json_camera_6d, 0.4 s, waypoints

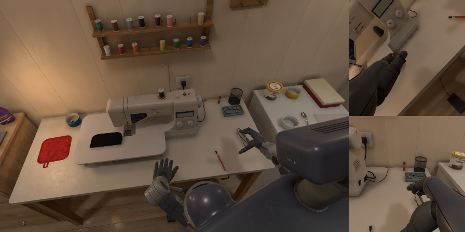R 347 132 999, -50 31 80, 22 -86 47, 96, tips 15 -12 123, 21 104 125, 4 106 125, -12 107 121, -28 104 102. L -35 308 895, -2 63 78, -10 77 -63, 29, tips 56 -104 74, 27 -143 96, 4 -153 102, -18 -145 98, -40 -123 85. Base. Camera 1749, -4 -64 -77
{"right": {"position": [0.347, 0.132, 0.999], "rotation": [-0.836, -0.411, -0.363, 0.217, -0.856, 0.470], "gripper": 0.096, "thumb": [0.015, -0.012, 0.123], "index": [0.021, 0.104, 0.125], "middle": [0.004, 0.106, 0.125], "ring": [-0.012, 0.107, 0.121], "little": [-0.028, 0.104, 0.102]}, "left": {"position": [-0.035, 0.308, 0.895], "rotation": [0.995, 0.085, -0.050, -0.097, 0.771, -0.630], "gripper": 0.029, "thumb": [0.056, -0.104, 0.074], "index": [0.027, -0.143, 0.096], "middle": [0.004, -0.153, 0.102], "ring": [-0.018, -0.145, 0.098], "little": [-0.040, -0.123, 0.085]}, "base": [0.000, 0.000, 0.000]}

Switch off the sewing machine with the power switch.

{"right": {"position": [0.347, 0.130, 1.002], "rotation": [-0.836, -0.412, -0.362, 0.217, -0.855, 0.471], "gripper": 0.096, "thumb": [0.015, -0.012, 0.123], "index": [0.021, 0.106, 0.124], "middle": [0.004, 0.107, 0.125], "ring": [-0.012, 0.107, 0.121], "little": [-0.028, 0.105, 0.102]}, "left": {"position": [-0.036, 0.306, 0.898], "rotation": [0.995, 0.085, -0.051, -0.098, 0.769, -0.631], "gripper": 0.029, "thumb": [0.056, -0.104, 0.074], "index": [0.027, -0.144, 0.097], "middle": [0.005, -0.153, 0.102], "ring": [-0.018, -0.145, 0.098], "little": [-0.040, -0.122, 0.085]}, "base": [-0.016, 0.000, 0.000]}
